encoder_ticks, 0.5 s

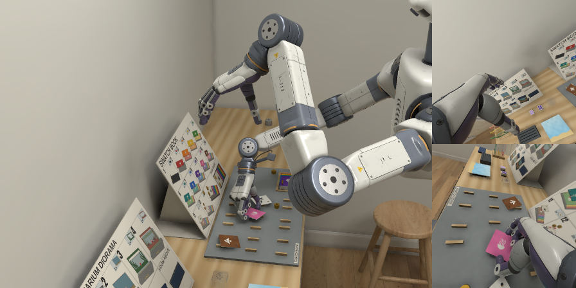R joints 42 34 -61 61 97 -62 -52, 522 -191 20, -33 7 -94, 42 90 -8, 33, tips 15 14 111, 16 79 111, 6 44 65, -10 41 58, -21 41 52. L joints 81 45 -36 111 65 -115 46, 519 248 548, 0 0 -100, -100 0 0, 96, tips 15 12 123, 21 -106 124, 4 -106 125, -13 -107 122, -28 -104 102. Torso joints 832. Base. Camera 329 1364 1015, 18 -89 -42, -98 -19 -2
2530,2438,1353,2738,3146,1342,1456,33,15,14,111,16,79,111,6,44,65,-10,41,58,-21,41,52,2969,2565,1636,3315,2792,739,2566,96,15,12,123,21,-106,124,4,-106,125,-13,-107,122,-28,-104,102,832,0,0,2048

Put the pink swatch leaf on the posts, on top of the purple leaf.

2544,2468,1356,2801,3138,1321,1510,18,16,21,110,16,73,110,6,45,62,-11,42,57,-22,42,51,2969,2564,1636,3315,2792,739,2566,96,15,12,123,21,-106,124,4,-106,125,-13,-107,122,-28,-104,102,832,0,0,2048
